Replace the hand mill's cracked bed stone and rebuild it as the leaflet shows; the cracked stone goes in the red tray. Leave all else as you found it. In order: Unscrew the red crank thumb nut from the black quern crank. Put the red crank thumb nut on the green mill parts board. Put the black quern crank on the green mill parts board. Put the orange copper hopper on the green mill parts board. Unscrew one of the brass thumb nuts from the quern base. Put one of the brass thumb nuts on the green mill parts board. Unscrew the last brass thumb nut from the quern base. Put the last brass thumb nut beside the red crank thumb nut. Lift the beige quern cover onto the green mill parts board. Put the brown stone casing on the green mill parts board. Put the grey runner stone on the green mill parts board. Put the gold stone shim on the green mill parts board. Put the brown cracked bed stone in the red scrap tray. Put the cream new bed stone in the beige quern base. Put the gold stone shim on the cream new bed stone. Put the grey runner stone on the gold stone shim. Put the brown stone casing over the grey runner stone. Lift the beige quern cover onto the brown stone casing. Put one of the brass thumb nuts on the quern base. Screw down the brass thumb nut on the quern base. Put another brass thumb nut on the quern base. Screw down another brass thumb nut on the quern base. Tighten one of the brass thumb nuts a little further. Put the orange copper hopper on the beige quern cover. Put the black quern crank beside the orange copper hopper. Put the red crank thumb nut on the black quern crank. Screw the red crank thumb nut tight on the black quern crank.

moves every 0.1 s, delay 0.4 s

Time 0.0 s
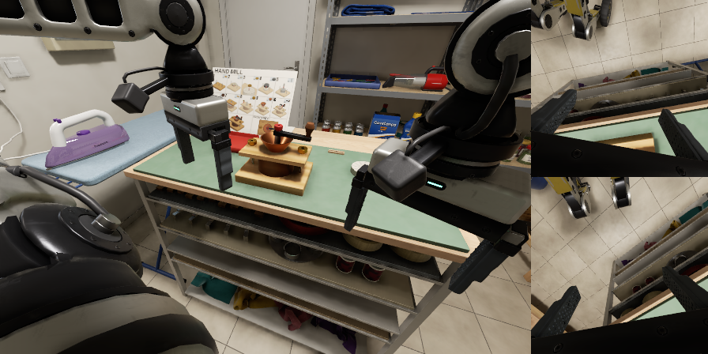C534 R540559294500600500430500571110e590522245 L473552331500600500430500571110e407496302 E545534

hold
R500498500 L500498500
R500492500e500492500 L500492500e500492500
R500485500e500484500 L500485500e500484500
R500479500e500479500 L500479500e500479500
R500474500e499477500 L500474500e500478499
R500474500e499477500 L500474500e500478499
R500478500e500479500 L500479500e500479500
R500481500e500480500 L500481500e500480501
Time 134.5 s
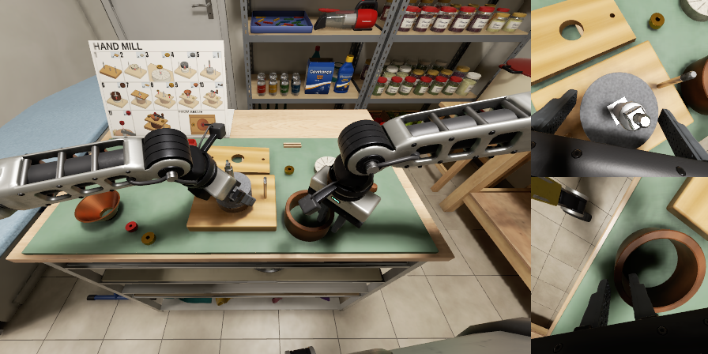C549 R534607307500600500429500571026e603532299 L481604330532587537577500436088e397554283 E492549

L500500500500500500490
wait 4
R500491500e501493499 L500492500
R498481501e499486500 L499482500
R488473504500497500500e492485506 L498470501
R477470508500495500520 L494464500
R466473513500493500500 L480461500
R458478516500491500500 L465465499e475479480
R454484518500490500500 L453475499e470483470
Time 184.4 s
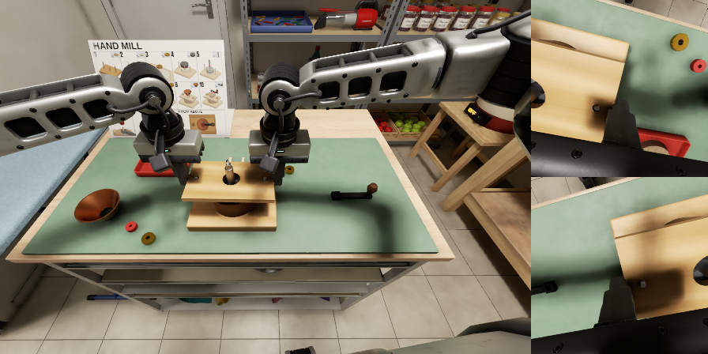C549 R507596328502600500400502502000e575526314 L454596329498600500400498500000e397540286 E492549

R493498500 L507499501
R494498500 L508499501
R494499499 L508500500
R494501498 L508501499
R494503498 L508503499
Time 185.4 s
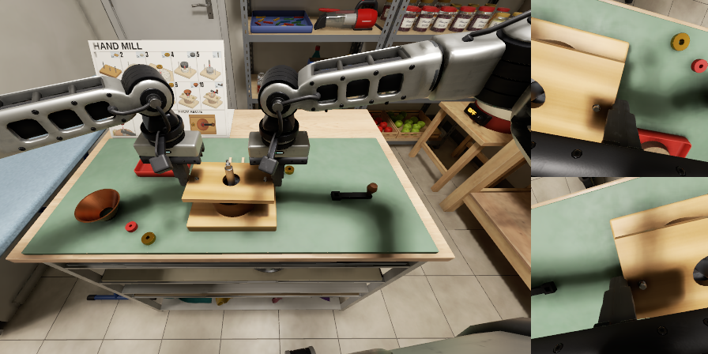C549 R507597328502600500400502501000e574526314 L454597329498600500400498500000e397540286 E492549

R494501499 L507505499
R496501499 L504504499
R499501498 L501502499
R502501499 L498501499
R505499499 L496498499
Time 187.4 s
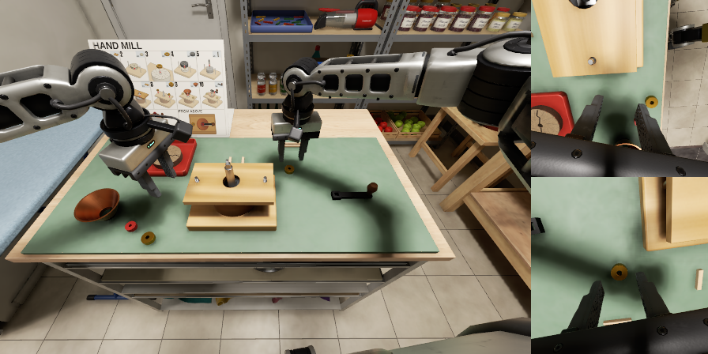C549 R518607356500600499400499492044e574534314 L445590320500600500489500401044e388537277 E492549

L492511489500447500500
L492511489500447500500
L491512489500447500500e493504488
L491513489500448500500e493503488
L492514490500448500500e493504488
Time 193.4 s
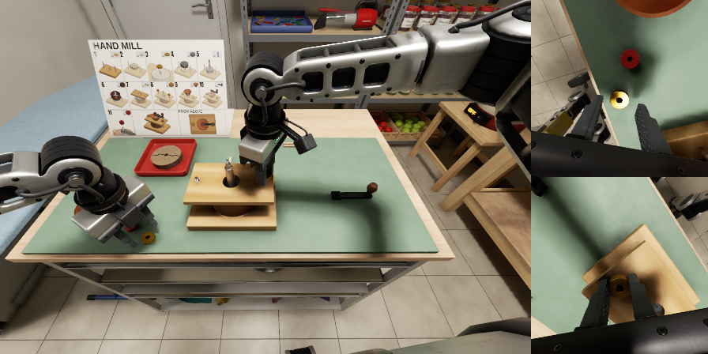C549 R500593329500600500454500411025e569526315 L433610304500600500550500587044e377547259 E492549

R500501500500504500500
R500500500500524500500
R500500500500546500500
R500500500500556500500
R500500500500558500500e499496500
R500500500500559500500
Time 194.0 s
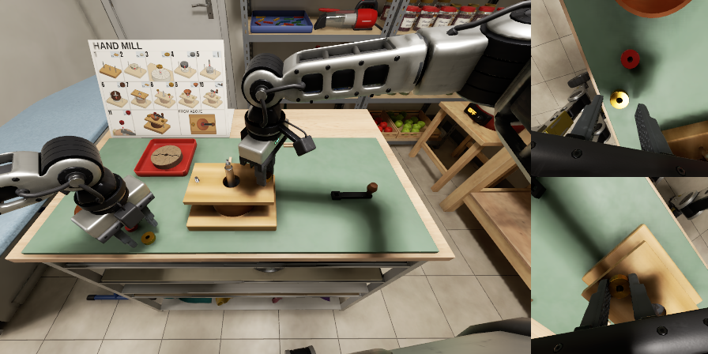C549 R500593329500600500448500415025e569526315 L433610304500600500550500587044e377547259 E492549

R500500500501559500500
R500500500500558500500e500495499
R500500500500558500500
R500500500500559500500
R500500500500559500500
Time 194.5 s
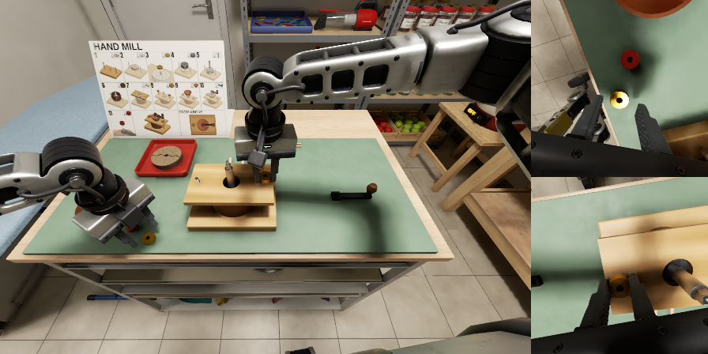C549 R500594329500600500401500514025e569525315 L432611304500600500550500587044e377547259 E492549

R501500500500558500500
R501500500500558500500
R501500500500559500500e497494500
R501500500500559500500
R501500500500559500500
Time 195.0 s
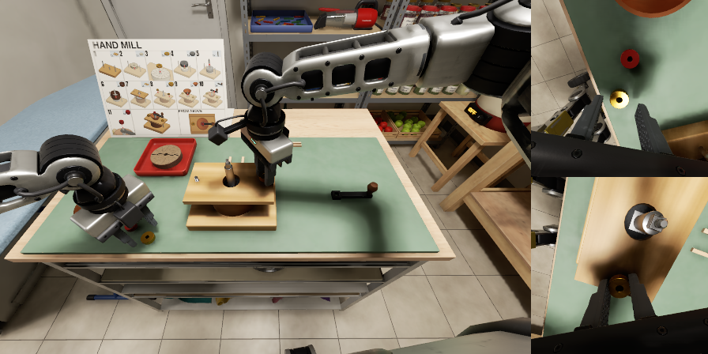C549 R500593329500600500466500594025e569522315 L433610304500600500550500587044e377546259 E492549

R501500500500559500500
R501500500500558500500
R500500500500558500500e498493499
R500500500500559500500
R500500500500559500500
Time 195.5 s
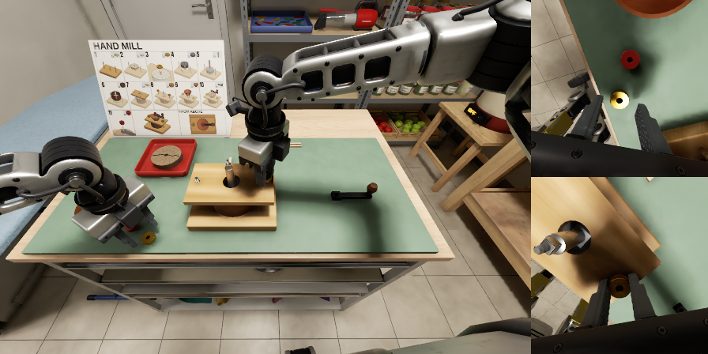C549 R500593329500600500569500573025e568521315 L433610304500600500550500587044e377547259 E492549

R500500500500558500500
R500500500500558500500
R500500500500559500500e498493499
R500500500500559500500
R500500500500558500500
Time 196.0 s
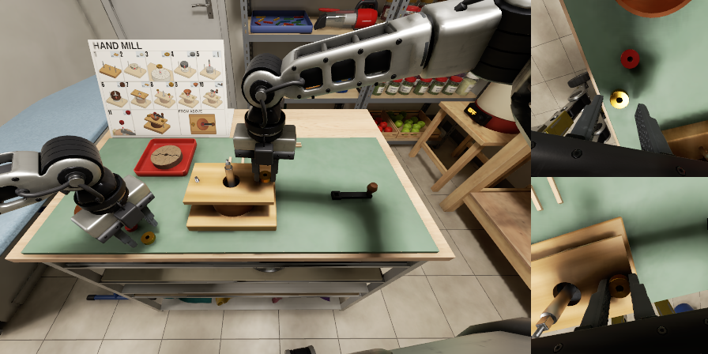C549 R500593329500600500596500472025e567518314 L433610304500600500550500587044e377547259 E492549

R500500500500554500500e499491498
R500500500500534500500
R500500500500513500500
hold
hold
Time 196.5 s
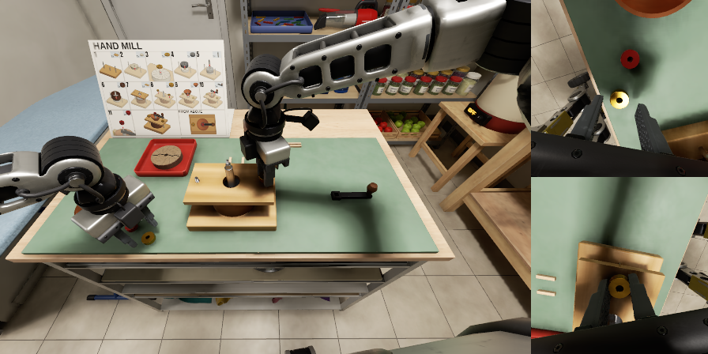C549 R500593329500600500531500405025e566516314 L432610304500600500550500587044e377547259 E492549

R500501500500475500514
R500501500500451500511
R500500500500441500500
R500500500500441500500
R500500500500441500500
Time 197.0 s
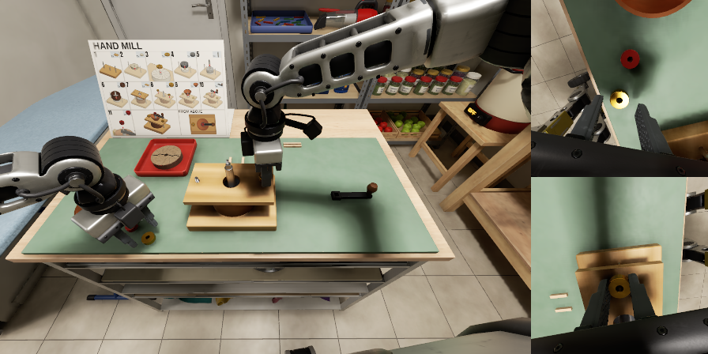C549 R500594329500600500524500403037e566514314 L433610304500600500550500587044e377547259 E492549

R500500500500440500500
R500500500500440500500e502502500
R500500500500440500500
R500500500500440500500
R500500500500441500500
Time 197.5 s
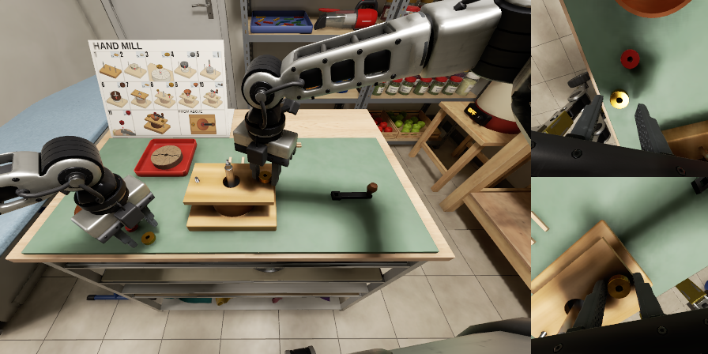C549 R500594329500600500595500467036e567518314 L433610304500600500550500587044e377547259 E492549

R500500500500441500500
R500500500500441500500
R500500500500441500500e502502500
R500500500500440500500
R500500500500440500500
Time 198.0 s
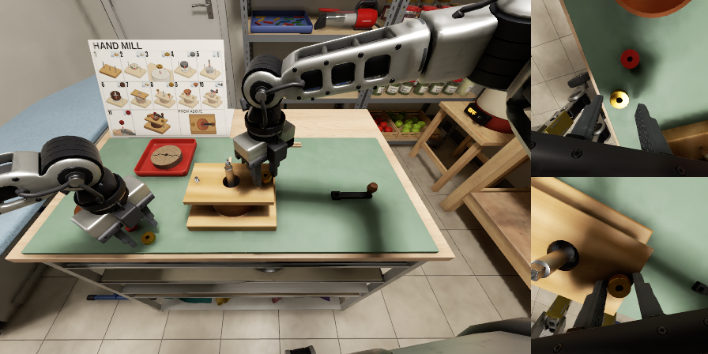C549 R500593329500600500562500578036e568521315 L433610304500600500550500587044e377547259 E492549

R500500500500441500500
R500500500500441500500
R500500500500440500500e500501500
R500500500500440500500
R500500500500441500500
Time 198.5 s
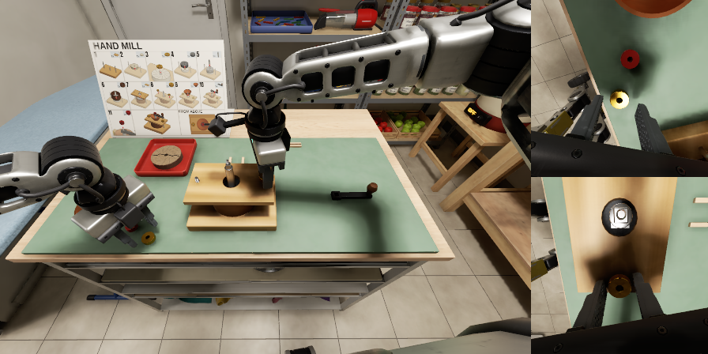C549 R500594329500600500467500595036e569523315 L432610304500600500550500587044e377547259 E492549

R500500500500441500500
R500500500500440500500
R500501500500440499500e500500500
R500500500500441499500
R500499500500441500500
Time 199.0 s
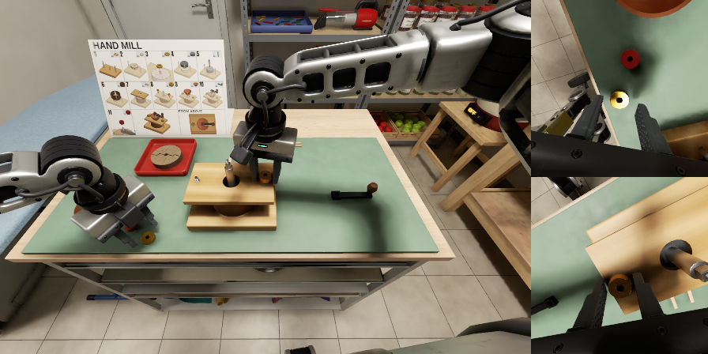C549 R500593329500600500400500501036e570525315 L433610304500600500550500587044e377547259 E492549

R500500500500449500484
R500501500500490500500
R499500500500534500500
R500500500500556500500e498495500
R500500500500560500500
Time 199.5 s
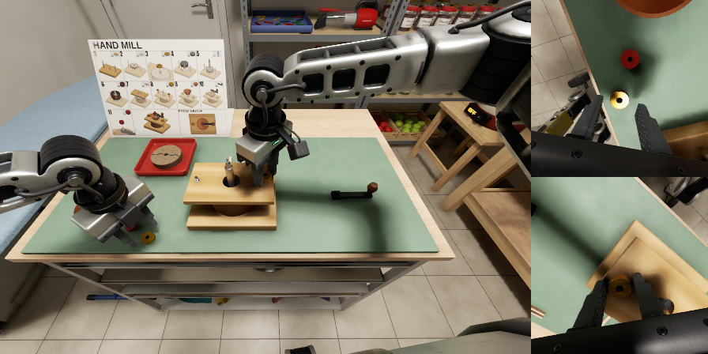C549 R500593329500600500450500413030e570526315 L433610304500600500550500587044e377547259 E492549

R500500501500560500491
R500500501500560500500
R500500501500560500500
R500500501500560500500e498496500
R500500501500560500500
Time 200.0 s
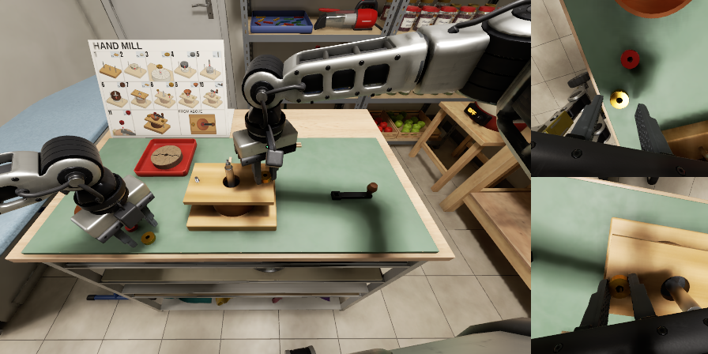C549 R500594329500600500401500484025e569525315 L432610304500600500550500587044e377547259 E492549

R501500501500560500500
R501500501500560500500
R501500500500560500500e500493499
R501500500500560500500
R501500500500560500500
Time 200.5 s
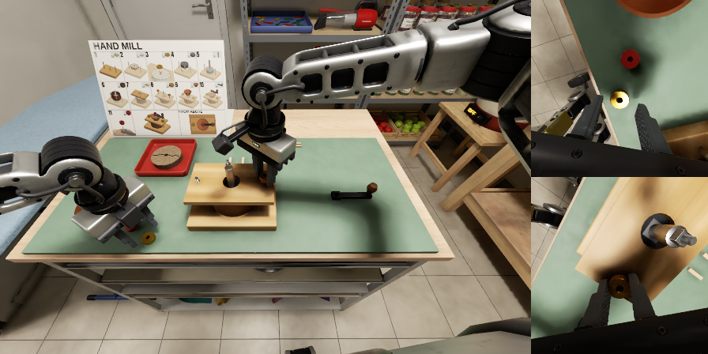C549 R500594329500600500443500582025e569524315 L433610304500600500550500587044e377547259 E492549

R501500500500560500500
R501500500500560500500
R501500500500560500500e500493499
R501500500500560500500
R501500499500560500500
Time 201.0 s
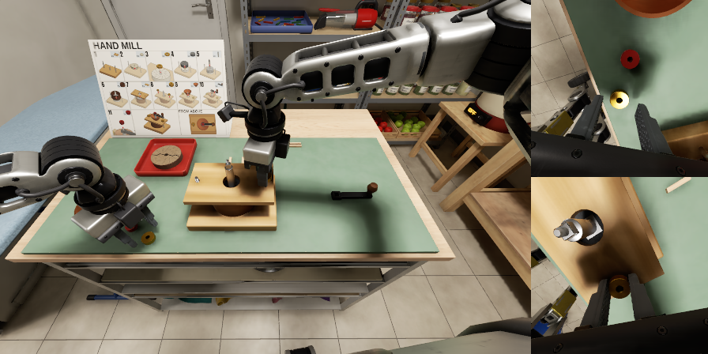C549 R500594329500600500539500592025e568522315 L433610304500600500550500587044e377547259 E492549

R500500499500560500500
R500500499500560500500
R500500499500560500500e498493499
R500500499500559500500
R500500499500559500500
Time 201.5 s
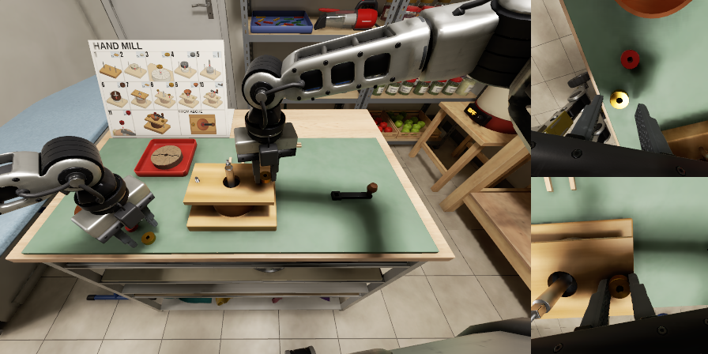C549 R500594329500600500600500493025e568519314 L433610304500600500550500587044e377547259 E492549

R500500500500560500500
R500500500500556500500e498491498
R500500500500535500500
R500500500500513500500
hold
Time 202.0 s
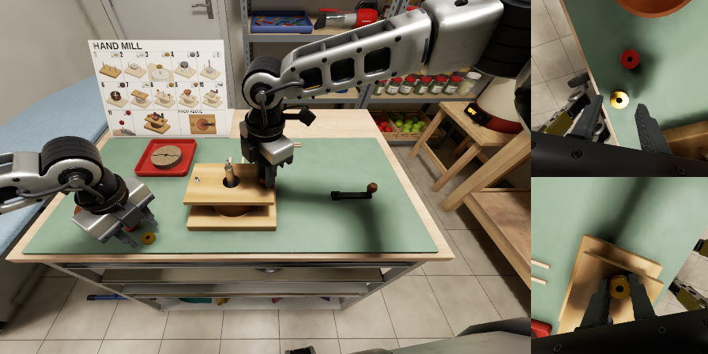C549 R500594329500600500538500407025e567516314 L432610304500600500550500587044e377547259 E492549

hold
R499500500500475500514
R499500500500450500511
R500500500500441500500
R501500500500440500500
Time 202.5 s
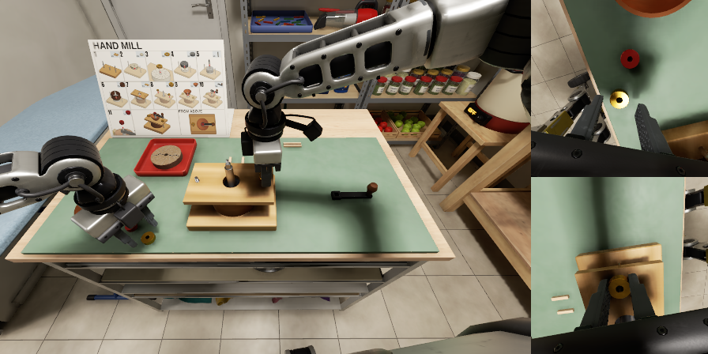C549 R500594329500600500507500400025e566514314 L433610304500600500550500587044e377547259 E492549

R500500500500440500500
R500501500500440500500
R500500500500440500500e502502500
R500500500500440500500
R500500500500440500500
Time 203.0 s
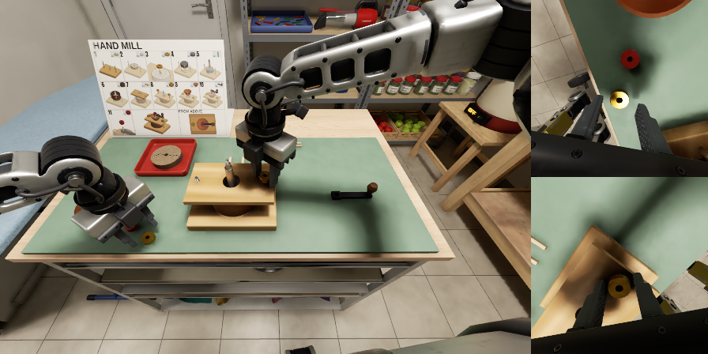C549 R500594329500600500589500455036e567518314 L432610304500600500550500587044e377547259 E492549

R500500500500441500500
R500500500500441501500
R500500500500440500500e503502500
R500500500500440500500
R500500500500440500500
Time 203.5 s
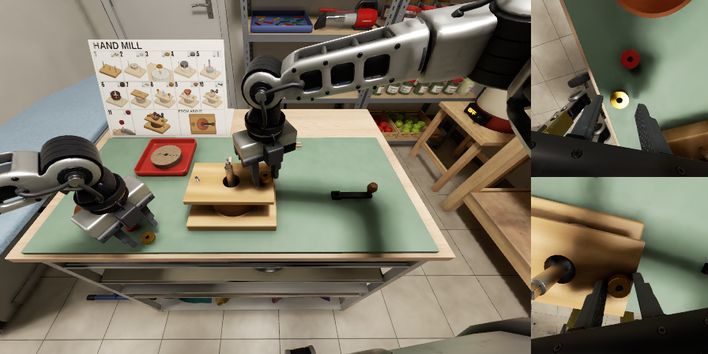C549 R500594329500600500586500552036e568520315 L433610304500600500550500587044e377547259 E492549

R500500500500440500500
R500500500500440500500
R500500500500441500500e500501500
R500500500500441500500
R500500500500440500500
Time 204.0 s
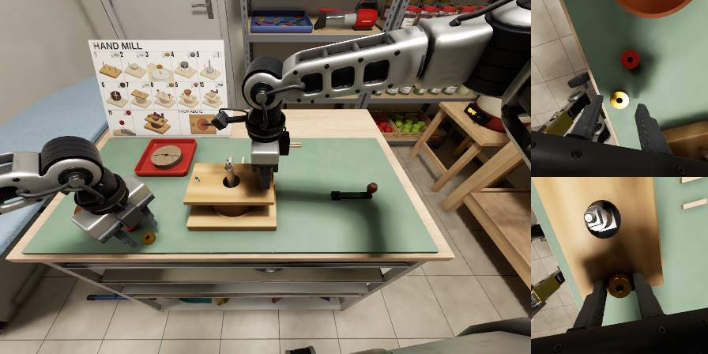C549 R500594329500600500491500600036e569523315 L432610304500600500550500587044e377547259 E492549

R500500500500440500500
R500500500500440500500
R500500500500440500500e501501500
R500501500500440500500
R500500501500440500500
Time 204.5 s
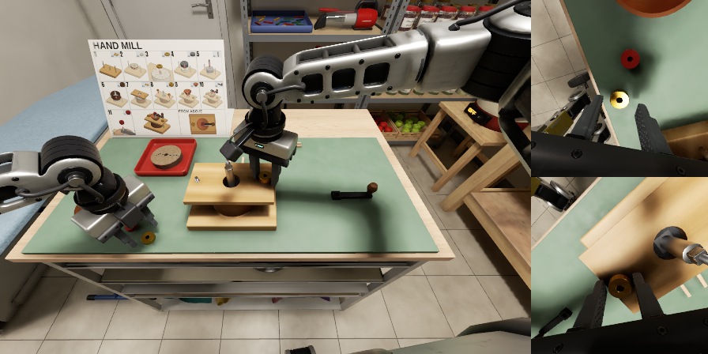C549 R500594329500600500406500535036e569524315 L433610304500600500550500586044e377547259 E492549

R500500501500441500500
R500500500500449500484
R500500499500490500500e499498500
R500500500500534500500
R500500500500556500491
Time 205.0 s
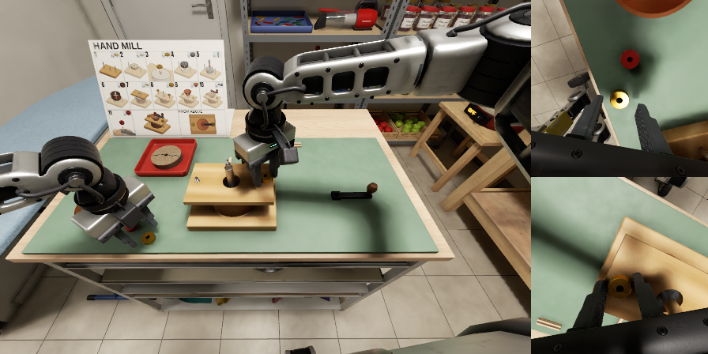C549 R500594329500600500436500423036e570527315 L432610304500600500550500587044e377547259 E492549

R500500500500560500500
R500500500500560500500e498496500
R500500500500560500500
R500500500500560500500
R500500500500560500500
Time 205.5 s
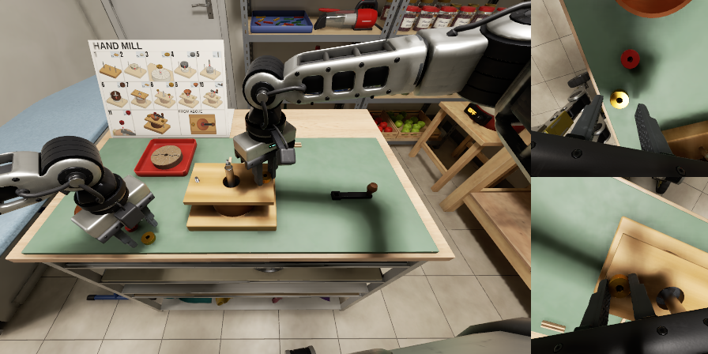C549 R500594329500600500407500463025e570526315 L433610304500600500550500587044e377547259 E492549

R500500500500559500500e498496500
R500500500500559500500
R500500500500560500500
R500500500500560500500e500494499
R500500500500560500500
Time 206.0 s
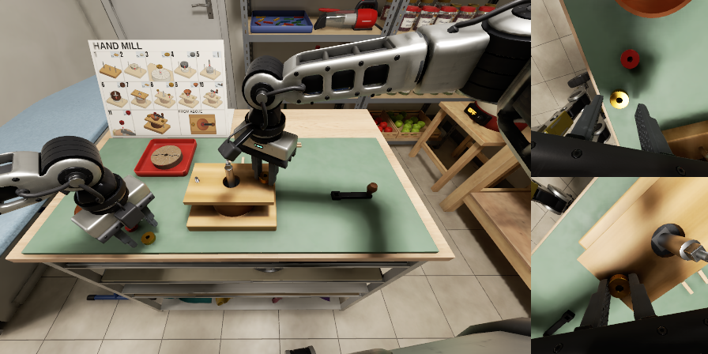C549 R500594329500600500419500559025e569525315 L433610304500600500550500587044e377547259 E492549

R500500500500560500500
R500500500500560500500
R500500500500560500500
R500500500500560501500e500493499
R500500500500560501500
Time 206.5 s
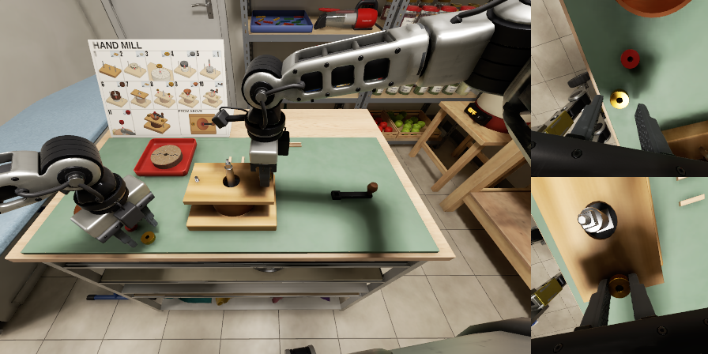C549 R500594329500600500518500598025e568522315 L433610304500600500550500587044e377547259 E492549

R500500500500560500500
R500500500500560500500
R500500500500560500500
R500500500500560500500
R500500500500560500500e498493499
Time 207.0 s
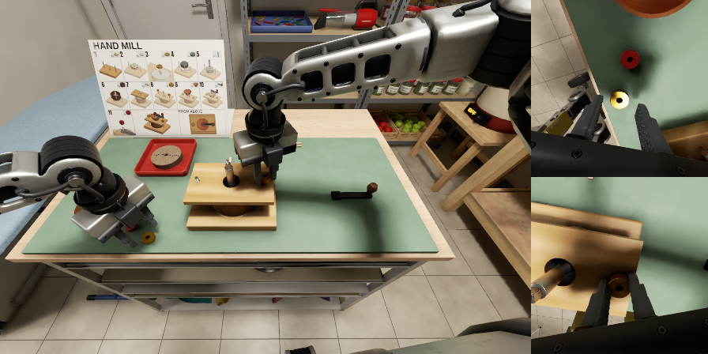C549 R500594329500600500599500516025e568519315 L432610304500600500550500587044e377547259 E492549

R500500500500559500500
R500500500500559500500
R500500500500556501500
R500500500500535501500
R500500500500513500500
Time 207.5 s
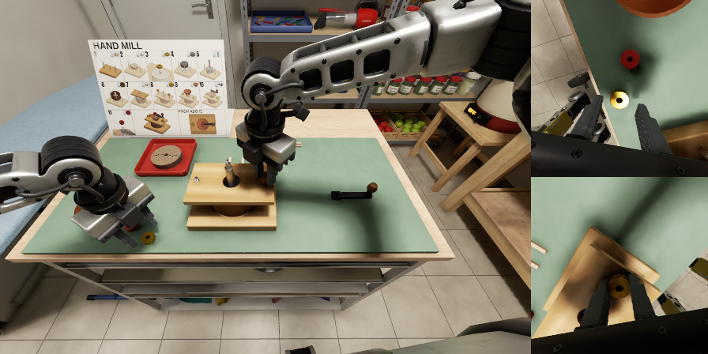C549 R500594329500600500566500425025e567517314 L433610304500600500550500587044e377547259 E492549

hold
hold
R500500500500475500515
R500500500500450500511e503502500
R500500500500441500500
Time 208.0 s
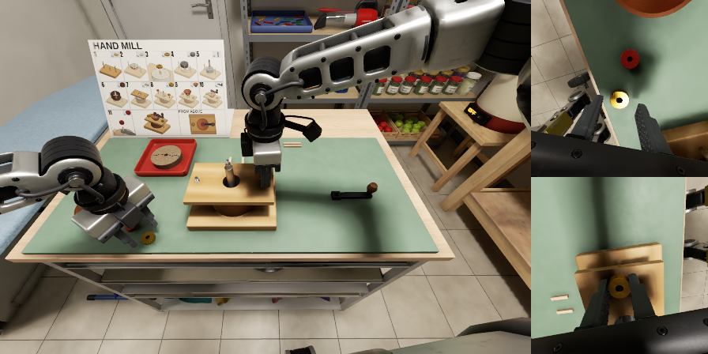C549 R500594329500600500507500400025e566516314 L433610304500600500550500587044e377547259 E492549

R500500500500440500500
R500500500500440500500
R501500500500440500500
R500500500500440500500
R500501500500441500500e501502500
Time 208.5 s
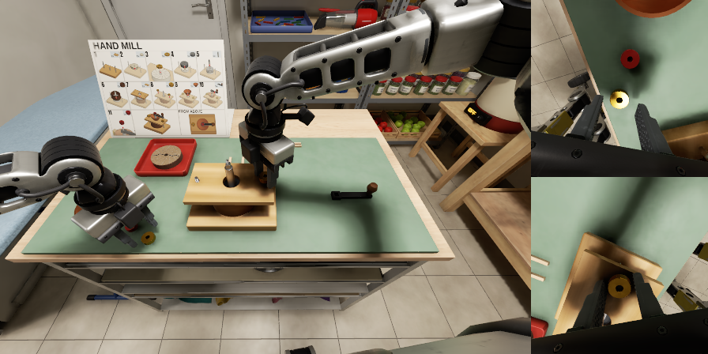C549 R500594329500600500577500437036e567518314 L433610304500600500550500587044e377547259 E492549

R500500500500441500500
R500500500500440500500
R500500500500440500500
R500500500500440500500
R500500500500440500500
